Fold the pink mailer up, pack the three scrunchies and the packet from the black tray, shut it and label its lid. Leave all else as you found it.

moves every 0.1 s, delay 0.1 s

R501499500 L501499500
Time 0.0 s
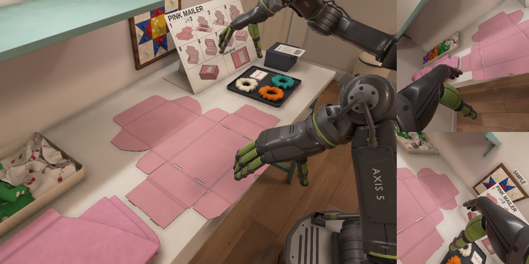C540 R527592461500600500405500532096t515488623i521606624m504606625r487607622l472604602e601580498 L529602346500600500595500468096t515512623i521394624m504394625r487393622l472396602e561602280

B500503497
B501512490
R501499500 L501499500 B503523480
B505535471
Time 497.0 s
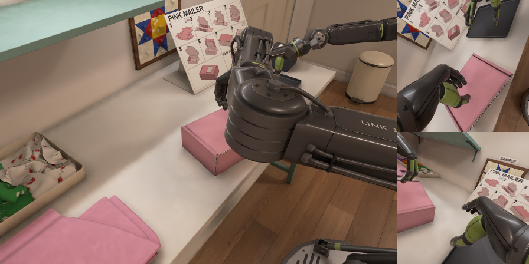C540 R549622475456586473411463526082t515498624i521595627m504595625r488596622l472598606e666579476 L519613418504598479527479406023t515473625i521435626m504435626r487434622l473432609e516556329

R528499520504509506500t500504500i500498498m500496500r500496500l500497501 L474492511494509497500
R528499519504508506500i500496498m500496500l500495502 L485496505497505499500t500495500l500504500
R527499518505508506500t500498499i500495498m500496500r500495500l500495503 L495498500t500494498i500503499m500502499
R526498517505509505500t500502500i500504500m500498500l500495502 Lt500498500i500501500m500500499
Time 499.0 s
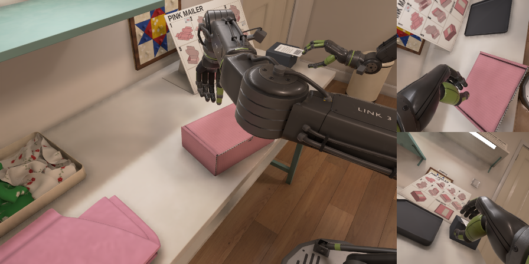C540 R606626520424555535454417532041t515519625i521576626m504574625r488575622l472577609e687560469 L508610423505595470513469406011t515466625i521441625m504440625r487440622l472438609e520557340

R518506526512506511500t501510498i500494499m500497499r500497500l500497500
R514505521510506510500t500504499i500497499
R509504514508505508500t500509498i500493499m500496499
R504501507505503505500t499500500i500499500m500500501
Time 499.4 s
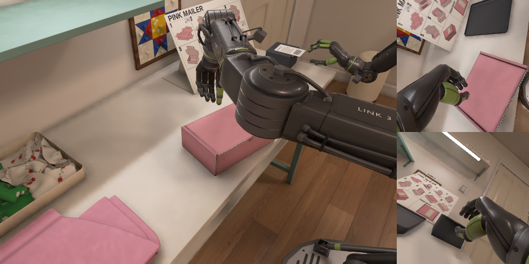C540 R613628532421536549470407520029t516526624i521570625m504571625r488572622l472573609e682572471 L508610423505595469513469406011t515466625i521441625m504440625r487440622l472438609e520557340

Rt500506499i500497500m500499500
R500498499t500494502i500503501m500501501
hold
Rt500494501
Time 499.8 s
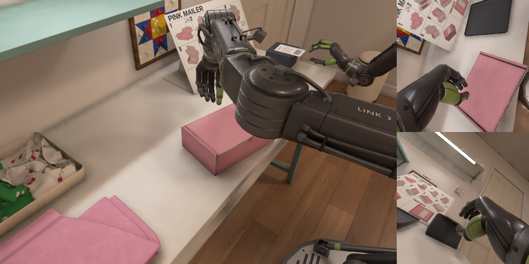C540 R614628534420531552474405517025t515529623i521568625m504570625r488571622l472573609e680576472 L508610423505595470513469406011t515466625i521441625m504440625r487440622l472438609e520557340

hold
hold
L500499498
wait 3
R497498501t500501500i500499500m500499500r500499500l500499500
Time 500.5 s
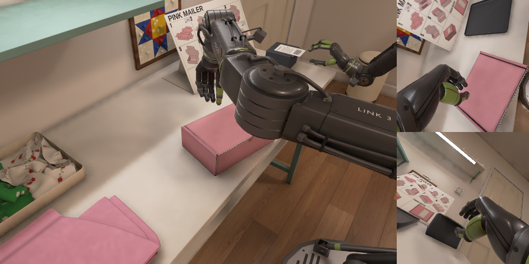C540 R614628534420531552474405517032t515523624i521570626m504570626r488571622l472573609e680576472 L508610423505595469513469406011t515466625i521441625m504440625r487440622l472438609e520557340

R493498503i500498500r500497500l500498500 L500498498
R488499504t500506499i500496499m500498499l500498500e492505503
R486500505t500504500i500497500m500496500r500497500l500497500
R484499507t500505499i500497499m500498499
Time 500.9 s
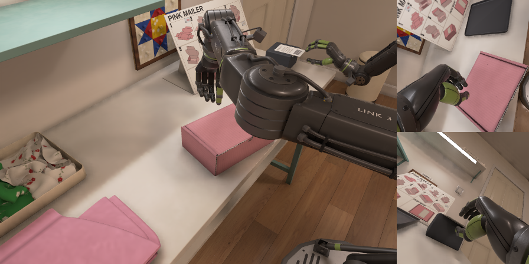C540 R610629536420531552474405517027t515526624i521567625m504569625r488569622l472571609e679577472 L508610423505595469513469406011t515466625i521441625m504440625r487440622l472438609e520557340

R486500506t500501500i500498500m500497500r500498500l500497500
R488499505t500504499i500497499m500499499
R491499504500501500500t500499501i500500501m500499501
Rt500504500i500498500m500499500
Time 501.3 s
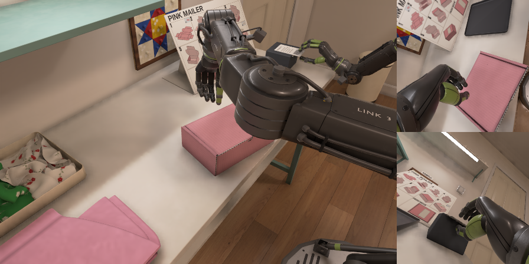C540 R604629539420531552474405517020t515530623i521564625m504566625r488566622l472568609e675580473 L508610423505595469513469406011t515466625i521441625m504440625r487440622l472438609e520557340

R499498500t500498501i500501501m500501501
Rm499500500
Rt500503500i500495500m500495500r500495500l500494500
hold
Rt500505500i500493500m500495500r500495500l501494500
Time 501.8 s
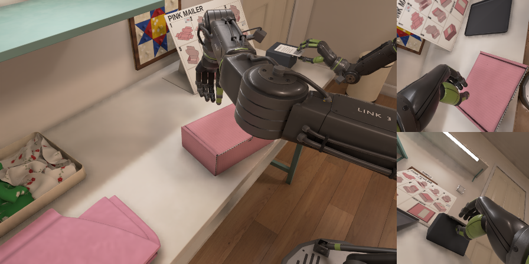C540 R604629540421531553474405517020t515530624i521564626m504565625r488565622l472566609e675581473 L508610423505595469513469406011t515466625i521441625m504440625r487440622l472438609e520557340

Rt500504500i500494500m500495500r500495500l501494500
Rt500503500i500494500m500495500r500495500l500494500
Rt500504500i500493500m500495500r500495500l500494500
Rt500504500m500495500r500495500l500495500
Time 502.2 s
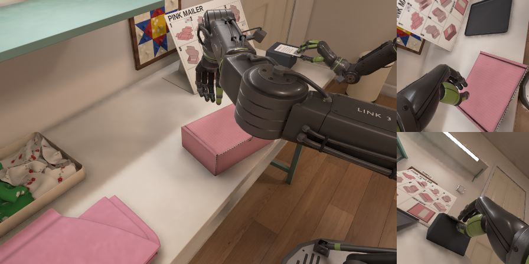C540 R604629540421531553474405517006t515535624i521556626m504558625r488558622l472558610e675581473 L508610423505595469513469406011t515466625i521441625m504440625r487440622l472438609e520557340

Rt499504500i500498499m500495500r500495500
Rt499504500i500499499m500496500r500496500
Rt500501500i500496499m500499500r500494500l500497500
Rt501509496i499492497m500498498r500495500l500496500
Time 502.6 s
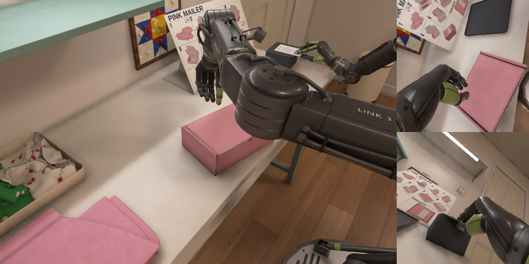C540 R604629539421531553475405517000t515538625i521552626m504553626r488552622l472553610e675581473 L508610423505595470513469406011t515466625i521441625m504440625r487440622l472438609e520557340

Rt502517493i499489496m500496497r500497499
Rt503522491i498486495m500495497r500496498
Rr501495498
R500498498r501496498
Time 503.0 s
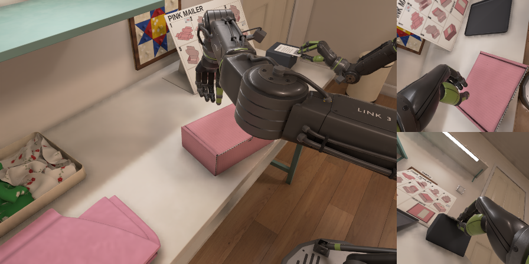C540 R604629540421530553475405517000t515540624i521551626m504552625r487550622l472549610e675581473 L508610423505595469513469406011t515466625i521441625m504440625r487440622l472438609e520557340

R500497498r501495498
R501495498
R501493498
R502491498
